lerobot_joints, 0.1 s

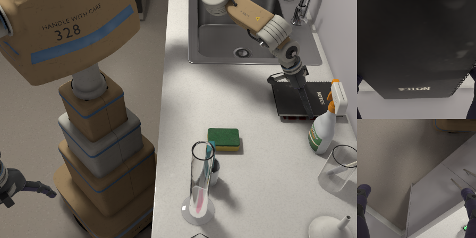R joints 130 1 135 77 54 48 103, 454 -427 1107, 0 0 -100, 0 100 0, 126, tips 0 -74 146, 0 74 147. L joints 85 13 -126 16 -56 8 62, 619 460 941, 35 35 -87, -71 70 0, 126, tips 0 83 141, 0 -83 141. Torso joints 568. Camera 913 -405 1805, -46 44 -77, 69 72 0
{"right_j1.pos": 129.7, "right_j2.pos": 0.9, "right_j3.pos": 134.7, "right_j4.pos": 76.9, "right_j5.pos": 54.1, "right_j6.pos": 47.6, "right_j7.pos": 102.6, "right_grip.pos": 100, "right_thumb_x.pos": 0.0, "right_thumb_y.pos": -74.4, "right_thumb_z.pos": 146.1, "right_index_x.pos": 0.0, "right_index_y.pos": 73.6, "right_index_z.pos": 146.7, "left_j1.pos": 85.4, "left_j2.pos": 12.7, "left_j3.pos": -126.2, "left_j4.pos": 16.1, "left_j5.pos": -55.7, "left_j6.pos": 8.0, "left_j7.pos": 61.9, "left_grip.pos": 100, "left_thumb_x.pos": 0.0, "left_thumb_y.pos": 82.7, "left_thumb_z.pos": 141.1, "left_index_x.pos": 0.0, "left_index_y.pos": -83.5, "left_index_z.pos": 140.6, "t1.pos": 567.6}

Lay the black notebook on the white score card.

{"right_j1.pos": 129.6, "right_j2.pos": 0.9, "right_j3.pos": 134.7, "right_j4.pos": 76.9, "right_j5.pos": 54.0, "right_j6.pos": 47.6, "right_j7.pos": 102.6, "right_grip.pos": 100, "right_thumb_x.pos": 0.0, "right_thumb_y.pos": -74.4, "right_thumb_z.pos": 146.1, "right_index_x.pos": 0.0, "right_index_y.pos": 73.6, "right_index_z.pos": 146.8, "left_j1.pos": 85.8, "left_j2.pos": 13.3, "left_j3.pos": -126.3, "left_j4.pos": 17.8, "left_j5.pos": -55.6, "left_j6.pos": 7.4, "left_j7.pos": 62.6, "left_grip.pos": 100, "left_thumb_x.pos": 0.0, "left_thumb_y.pos": 84.7, "left_thumb_z.pos": 140.1, "left_index_x.pos": 0.0, "left_index_y.pos": -85.6, "left_index_z.pos": 139.5, "t1.pos": 567.8}
